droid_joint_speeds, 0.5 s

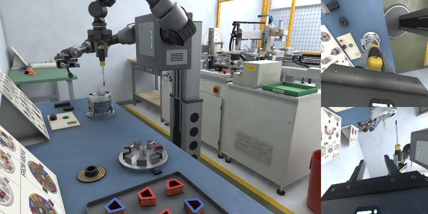R joints 72 53 -88 97 -13 55 64, 505 -153 240, -17 98 -6, -98 -17 0, 55. L joints 138 -4 -109 114 -49 35 -83, 366 -24 301, 0 1 -100, -90 44 0, 32. Torso joints 794. Base. Camera 595 1175 390, -40 -87 -30, -91 42 -1

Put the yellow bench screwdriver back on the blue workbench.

[0.00, 0.00, 0.00, 0.00, 0.00, 0.00, 0.00, 0.50, -0.15, -0.09, -0.07, 0.05, 0.03, -0.21, 0.11, 1.00, 0.001, 0.000, 0.000, 0.000]
